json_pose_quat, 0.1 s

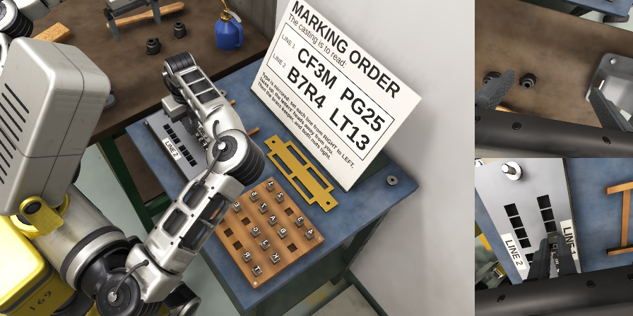R 437 48 49, 0 0 -100, 97 -24 0, 12. L 518 323 164, 0 0 -100, -97 23 0, 110. Base. Camera 52 -487 912, 38 37 -85, 67 -74 -2
{"right": {"position": [0.437, 0.048, 0.049], "rotation": [0.001, -0.787, -0.618, 0.002], "gripper": 0.012}, "left": {"position": [0.518, 0.323, 0.164], "rotation": [0.001, 0.619, -0.786, 0.001], "gripper": 0.110}, "base": [0.000, 0.000, 0.000]}

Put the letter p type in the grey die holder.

{"right": {"position": [0.437, 0.047, 0.044], "rotation": [0.001, -0.787, -0.618, 0.001], "gripper": 0.000}}
